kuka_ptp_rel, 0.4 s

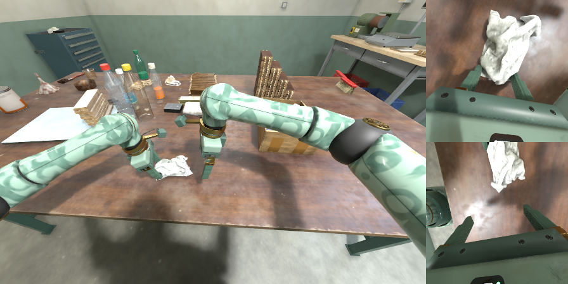R joints 96 10 -82 89 120 -103 10, 493 51 890, -4 20 -98, 98 18 0, 110. L joints 64 52 -55 110 108 -106 11, 502 227 815, 8 -22 -97, -95 -32 0, 64. Torso joints 221. Camera 200 4 1258, 72 4 -70, 6 -100 0

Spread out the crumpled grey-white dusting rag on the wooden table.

L: PTP_REL {A1 -0.64, A2 1.42, A3 0.58, A4 0.48, A5 1.43, A6 -0.31, A7 -5.37}
L: GRIP(64.2)
